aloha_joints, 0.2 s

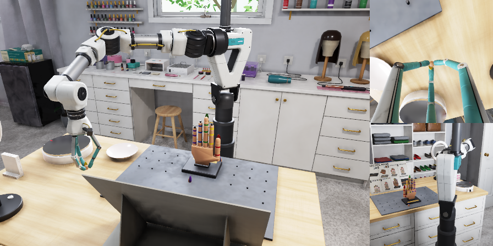R joints 67 106 -95 70 -74 66 -121, 229 -774 54, 0 0 -100, -15 -99 0, 12, tips 0 -12 199, 12 7 199, -10 5 199. Torso joints 444. Base. Camera 1187 -799 611, -83 39 -40, 42 91 -1
[1.163, 1.849, -1.653, 1.217, -1.288, 1.158, -2.111, 0.07, 0.000, -0.012, 0.199, 0.012, 0.007, 0.199, -0.010, 0.005, 0.199, 0.444, 0.000, 0.000, 0.000]

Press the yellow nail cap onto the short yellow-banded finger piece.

[1.163, 1.850, -1.647, 1.218, -1.290, 1.165, -2.109, 0.00, 0.000, -0.007, 0.197, 0.005, 0.003, 0.197, -0.004, 0.002, 0.197, 0.444, 0.000, 0.000, 0.000]
